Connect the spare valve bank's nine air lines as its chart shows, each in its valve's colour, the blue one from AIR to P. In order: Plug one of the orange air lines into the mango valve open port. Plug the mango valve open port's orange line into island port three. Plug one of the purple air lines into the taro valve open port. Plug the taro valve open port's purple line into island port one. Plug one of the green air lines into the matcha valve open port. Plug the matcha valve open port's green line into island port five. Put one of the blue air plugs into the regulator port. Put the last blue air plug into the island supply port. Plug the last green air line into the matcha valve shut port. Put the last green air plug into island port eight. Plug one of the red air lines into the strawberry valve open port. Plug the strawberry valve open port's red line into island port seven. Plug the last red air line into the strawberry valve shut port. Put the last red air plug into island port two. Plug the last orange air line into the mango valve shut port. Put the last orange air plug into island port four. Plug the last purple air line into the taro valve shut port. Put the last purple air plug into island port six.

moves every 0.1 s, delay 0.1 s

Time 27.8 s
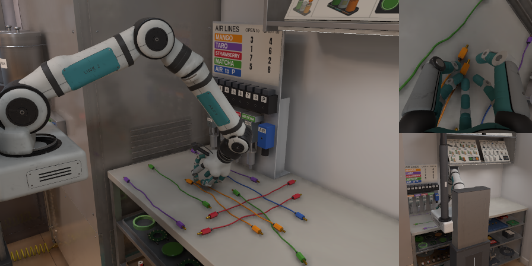C519 R508642541456576548586520547029t500474647i542486647m514520647r490513646l488496646e474517487

Ri492503502m495493500
Ri492502502m495493500
Ri492502501m495493499
Ri492502501m496494499
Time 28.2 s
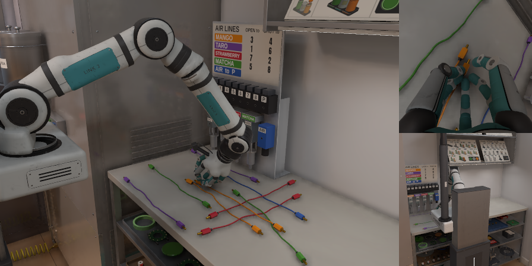C519 R508642541456576548586520547014t500486647i531490649m508511647r490513646l488496646e474517487

Ri492503501
Ri491503500
Ri489504498
Ri488504496
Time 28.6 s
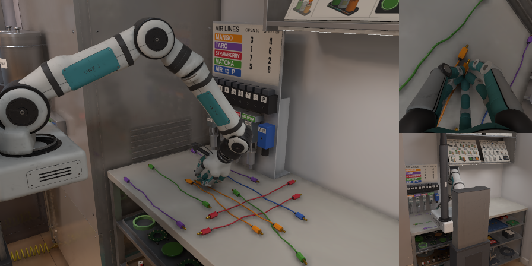C519 R508642541456576548586520547010t500486647i522493650m505506646r490513646l488496646e474517487

Ri487504495
Ri488504495
Rt500506500m498497498r505493499l508503498
hold
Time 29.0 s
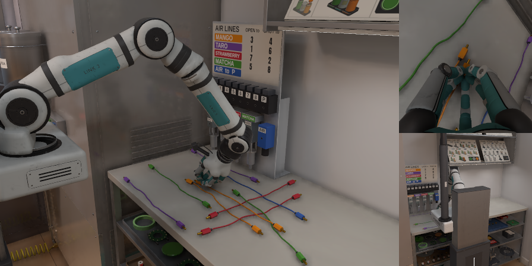C519 R508642541456576548586520547010t500486647i510496647m503507646r490513647l489496646e474517487

Rr506492498
Ri494502497r506492496
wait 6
Rt500489499i508498501m506506501r496507500l492497501
hold
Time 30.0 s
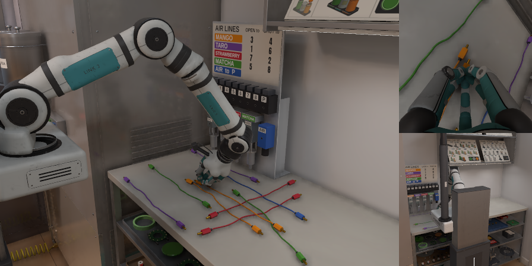C519 R508642541456576548586520547006t500488648i510496647m504506646r492510648l491497647e474517487

Rt500489498i508498500m505506500r495507500l492497501
Rt500487499i508497500m505507500r495507500l492497500
Rt500484500i508497500m505507500r495507500l492498500
Rt500487500i508497499m505507499r495507499l492498500
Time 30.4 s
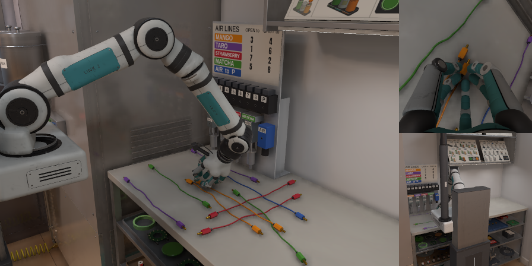C519 R508642541456576548586520547027t500474646i519494647m510513646r487518648l483494647e474517487

Ri508498499m505507499r495507499l492498499
Ri508498499m506508500r495507499l492497499
Ri510497500m507509501r494508500l492497499
Ri511496500m507510501r493509500l490497500
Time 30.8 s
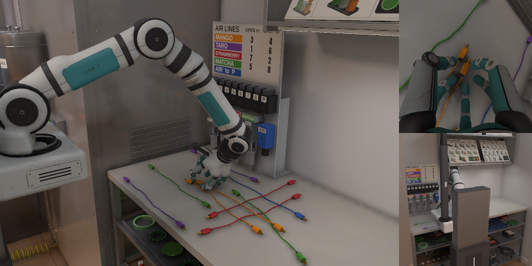C519 R508642541456576548586520547049t500462646i528491646m516521645r481526646l474492646e474517487

Ri512496500m505507501r494508500l489496500
Rr492510500l489496501
Rr491511500
Rr489513501
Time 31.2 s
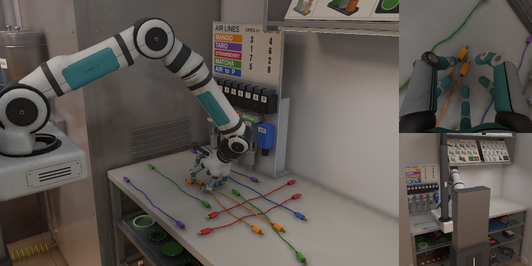C519 R508642541456576548586520547062t500461646i541487646m522531646r477533646l464488646e473517487

R499494499r488514502
R499485499r489511502
R500477499r492505502l498500500
R500474500r502496501
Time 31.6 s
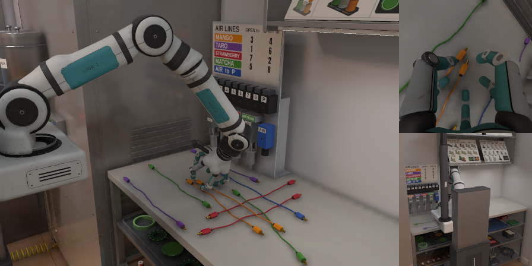C519 R508639541456576548586520547073t500461646i543486646m523531647r467545647l458486647e472515487

R499481499r507492500
Rr508492499
hold
hold
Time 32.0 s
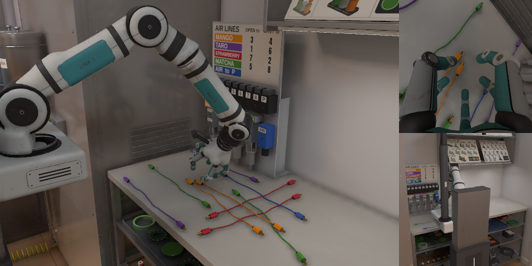C519 R508632541456576548586520547068t500461646i543486646m523531647r471539647l458486647e470510486

R498496499496498497500t500495500i511496503m503504500l489496502
R496492499490496493500t500499495i566478486m501501495r503497497l433478485
R493487500485493487500t500504491i567478482m498498491r504494493l432478482
R490485499481491483500t500508488m495494488r506492490
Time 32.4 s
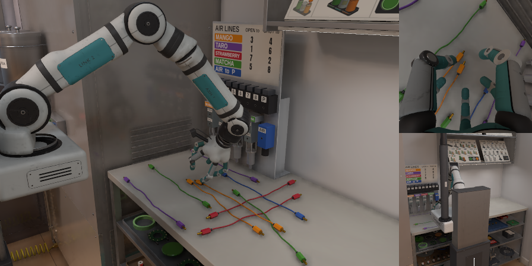C519 R508631540458581541586519548068t500459645i564479650m524533645r474536646l437479650e467507487

R490486500482490480500t500509491m495493491r506492489
R492490501484489478500t500509495m494492495r506492493
R495500504487488480500m494491498r506492496
R499510508490489483500t500504500i501500499m496495499r506492499l499500499
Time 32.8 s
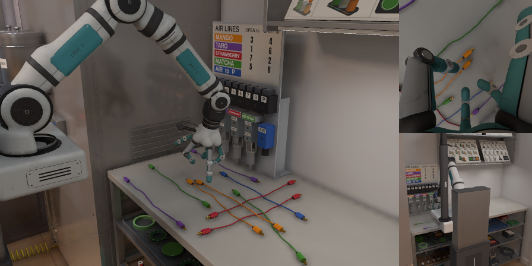C519 R504626540481597514582508557045t500470633i612464630m518524633r481525634l388463630e454494493

R503516510493491488500t500503500m497496500r503495500
R504515510495493492500t500505500r502497500
R502509505497496496500t500502498i499500502m497495498r503496498l501500500
Rt500501500i501500500m500499500r501499500l499499498
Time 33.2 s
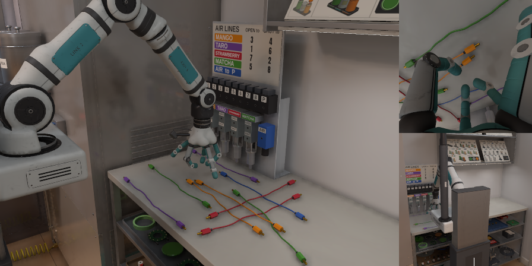C519 R506632544499600501574501567031t500476633i612463629m513518633r486518633l389464631e451496500

Rt500501500l497499497
Rt500501501l496499496
hold
R500500499l497499497
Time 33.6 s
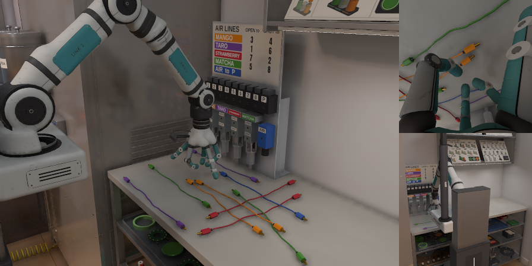C519 R506633544500600500573500568028t500478633i612464630m513517633r487517633l390464632e450496501

R502506496l498499498
R505515491
R508523488500499500500l496499496
R509525487
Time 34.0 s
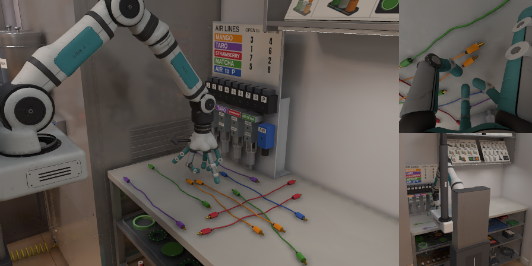C519 R507637542500600500573501568028t500478633i612464630m513517633r487517633l391464632e452498501

R507522489
R503516494
R500513498
R499512499
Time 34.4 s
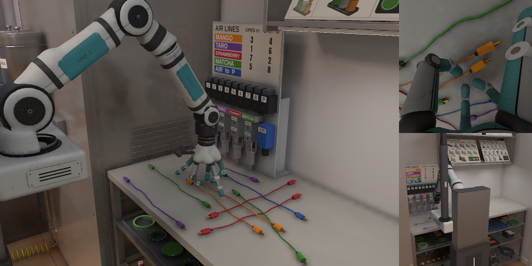C519 R510647539500600500573501569028t500478633i612464630m513517633r487517633l390464632e458504502

R497510501
R494504505
R493500507
R492499507
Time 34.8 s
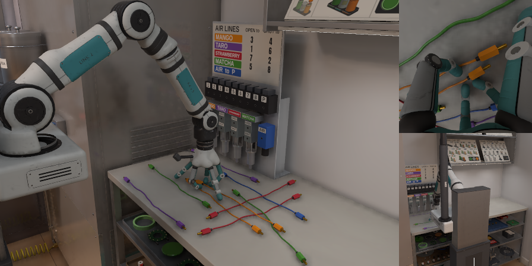C519 R508650541500600499573501569028t500478633i612464630m513517633r487517633l390464632e458507504

R492499507
R492499507
R493500505
R496500502
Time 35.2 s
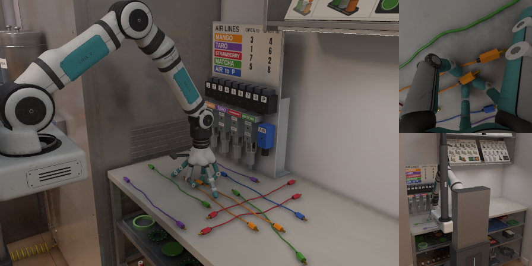C519 R505650544500600499573501569028t500478633i612464630m513517633r487517633l390464632e457506505

hold
hold
Rt500502500m499499500r501498500l497499497
Rt500505500m497496500r503496500
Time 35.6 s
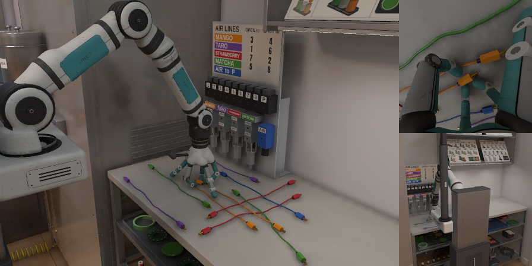C519 R505650544500600499573501569027t500478632i612464630m513517633r488517633l390464632e456506506

Rr503496500
Rt500504500m497496499r503496499
Rt500504500m496496499r503496499
Rt500504500m497496500r503496500
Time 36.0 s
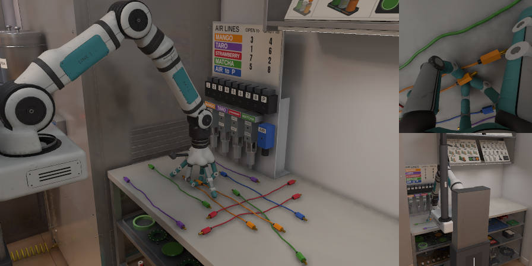C519 R504650544500600499573501569017t500483632i612464630m510513633r490513633l390464632e456506506

Rt500501500m499500500r500499500
Rt500508494i499500501m496494494r505493494l499499499
Rt500516487i496501503m491488488r509487487l501500501
Rt500520482i493502506m489484484r512483483l504501504
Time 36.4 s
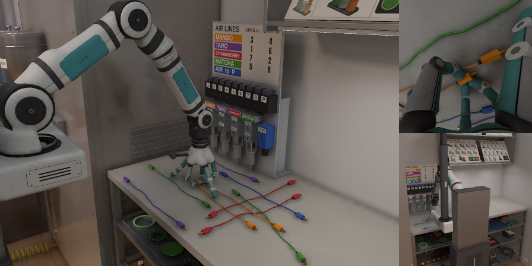C519 R505650544500600499573501569012t500485632i612464631m507511631r492512632l390464632e456506506

R500499499t500518485i494502505m491486488r509486487l506502505
R500496499t500517486i494502505l506502505
R498493499t500517486i494502505m492485487r509485486l506502505
R490492497500502500500i494502505
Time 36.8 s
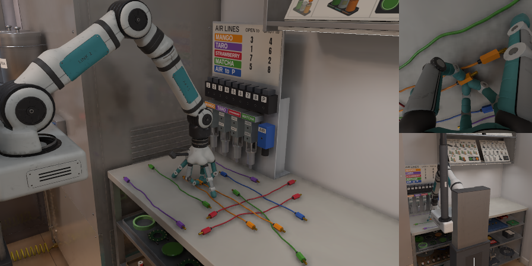C519 R505649544500600499573501569011t500487631i604466637m506512632r494512632l396466637e456506506

R481493494500504500500t500517485m491484486r509484485
R476494493500505500500t500518485i498500501r510484485
R476494494500506500500
R476494494500506500500i499500500m491484485l501501501
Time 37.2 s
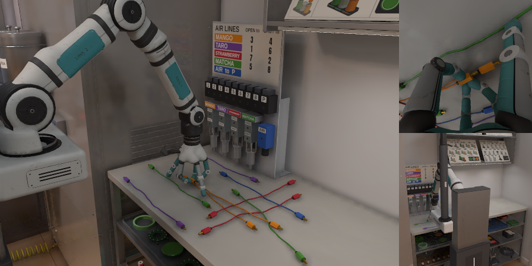C519 R496647543500600499577500564010t500487631i599468640m506512632r494511632l399467639e452501505

R476494494500505500500i497501502
R476494493500505500500i496502502
R477494493501506500500
R477495493500506501500i497501502
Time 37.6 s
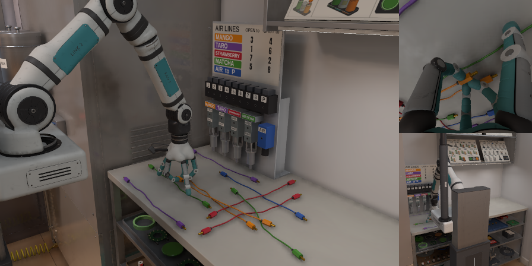C519 R486644540500600500582500557010t500487631i596469642m506512632r494512633l400468640e447496504

R478495494500505501500i496501502
R486497496
R495498498500501500500
R500499499
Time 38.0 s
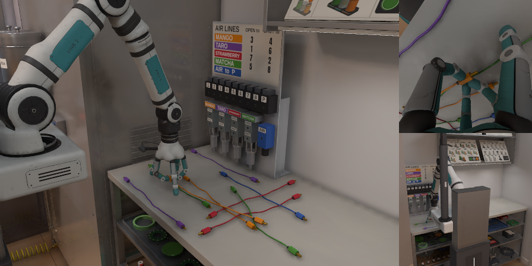C519 R479643538500600500585500552010t500487631i591470644m506512632r494512633l400468640e443492503

Ri498501501
hold
hold
Ri497501500l502500501
Ri484505506l501500501
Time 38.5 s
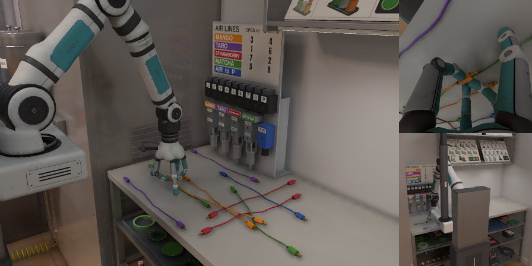C519 R479643539500600500585501552010t500487631i589471645m506512632r494512633l400468640e443492503

Ri481506506l518506510
Ri481506505l518506509
Ri484505503l518506509
Ri487504501l519506507
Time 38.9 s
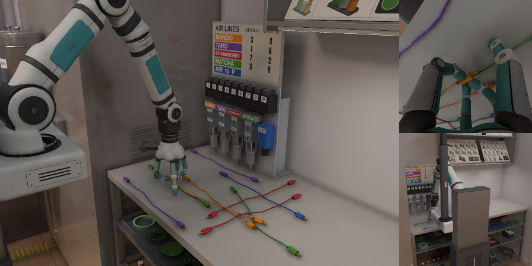C519 R479643539500600500585501552010t500487631i569478651m506512632r494512633l416473649e443492503

Ri490503500l520506505
Ri492503499l520506505
Ri493502499l520507503
Ri493502499l520507501
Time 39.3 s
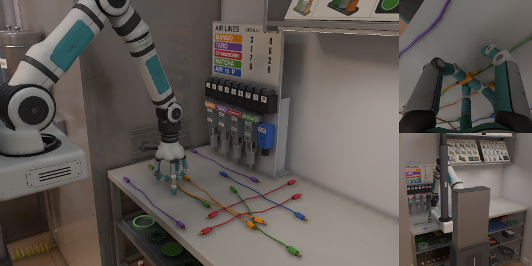C519 R479643539500600500585501552010t500487631i556482651m506512632r494512633l438480656e443492503

hold
hold
hold
hold
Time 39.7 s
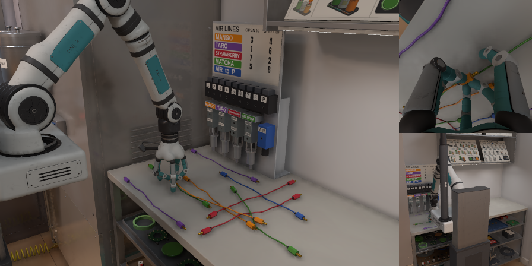C519 R479643539500600500585501552008t500491629i551483651m506512633r494512633l456486656e443492503

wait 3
Ri495502498r495506499l500500499
Rl520506497
Ri495502498r490510506l520506496
Rt500512489i496501497r491510507l519506496
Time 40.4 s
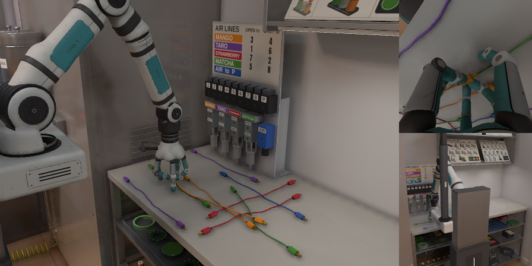C519 R479643539500600500585501552011t500493628i547485649m505514633r491516633l460487656e443492503

Ri497501498r496505505l517505494
Rr499502503l513504494
Rm493481484r501499502l509503495
hold
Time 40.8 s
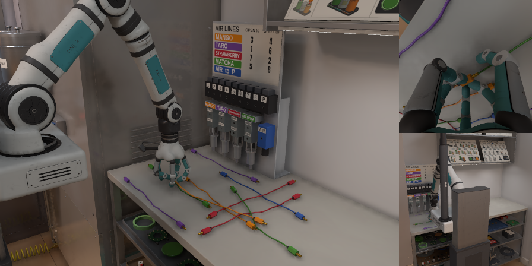C519 R479643539500600500585501552018t500493628i543486647m504514633r484524640l484495649e443492503

Rl504502498
Rl507503497
Rl509504496
Rl511504495
Rr504493501l511504494
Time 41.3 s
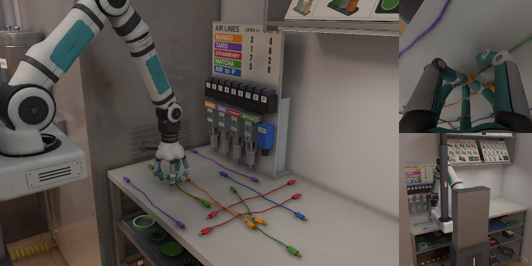C519 R479643539500600500585501552017t500493628i543486647m504514633r484523641l486496648e443492503

Rl512505492
Rr504493501l513505492
Rr505493501l513505492
Rr505493501l513505491
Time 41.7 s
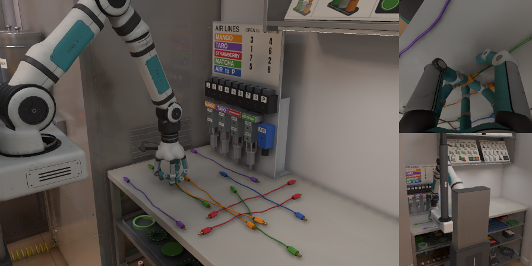C519 R479643539500600500585501552013t500493627i543486647m504515633r488517642l488496647e443492503

Rl514505491
hold
hold
hold
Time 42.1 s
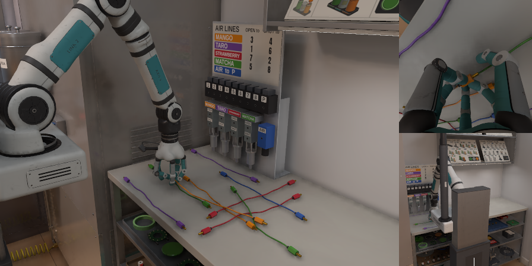C519 R479643539500600500585501552009t500494627i543486647m504515633r491513645l488496647e443492503

hold
Rt500495504m505506499r499500503l501500500
Rt500484514m511508507r500498502
Rt500480515m515508508l502500499
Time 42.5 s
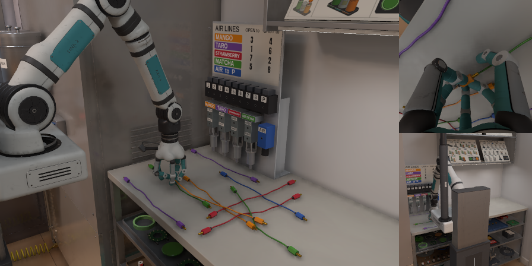C519 R479643539500600500585501552010t500494627i543486647m505516633r491513646l488496647e443492503

Rt500483513m512508507r500498501
Rt500497504m503505504r500501500
Rt500506498m497501501l499500500
Rt500508496m496499500r500501499
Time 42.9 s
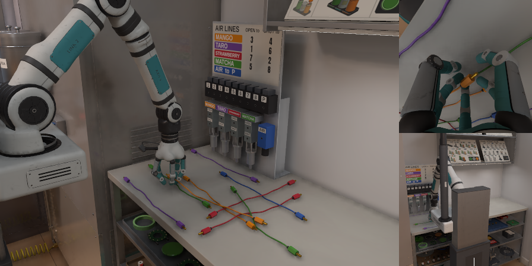C519 R479643539500600500585501552033t500474644i543486647m519525641r491512648l489496646e443492503

Rt500505497
Rm498499500
hold
Rt500501500
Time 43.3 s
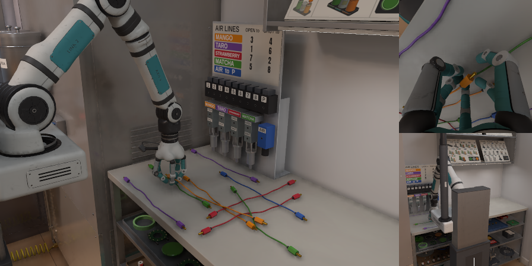C519 R479643539500600500585501552026t500482640i543486647m515524641r491513647l488496646e443492503

hold
Rt500492507m497492501
Rt500491507
Rm499495502
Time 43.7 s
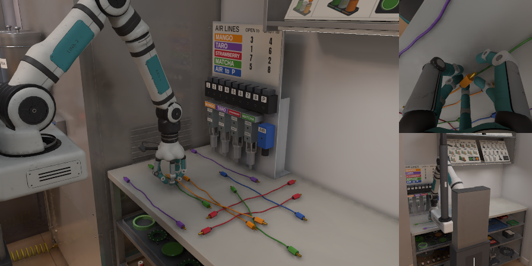C519 R479643539500600500585501552026t500478644i543486647m513521643r491513647l488496646e443492503

Rm501500503
Rm502502504
hold
Rm501501501
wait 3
R500499498502500502500
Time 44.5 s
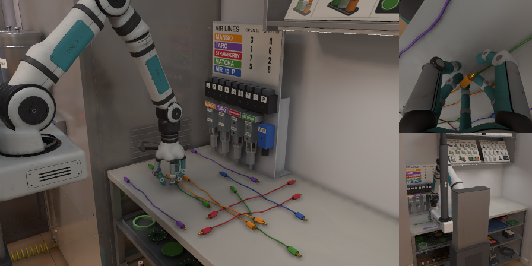C519 R479643539500600500585501552029t500474647i543486647m514520647r491513647l488496646e443492503

R501498498505500506500
R501498498508500509500
R501499498510500511500
R501499497511500513500
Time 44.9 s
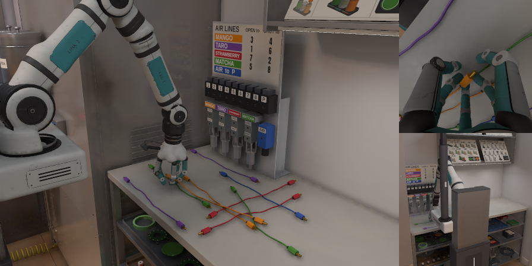C519 R479643539490599508585505553029t500474647i543486647m515520647r491513647l488496646e445492501

R502499498512500513500
R502499498512500513500
R501499498511500513500
R501499498511500512500
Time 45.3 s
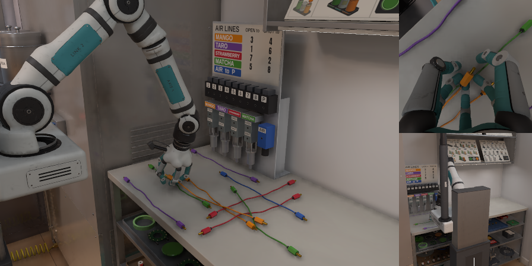C519 R479643539471593524583512554029t500474647i543486647m515520647r491513647l488496646e453496496

R501500498511500512500
R501500498510500511500
R501500498509500510500
R500500498507500508500
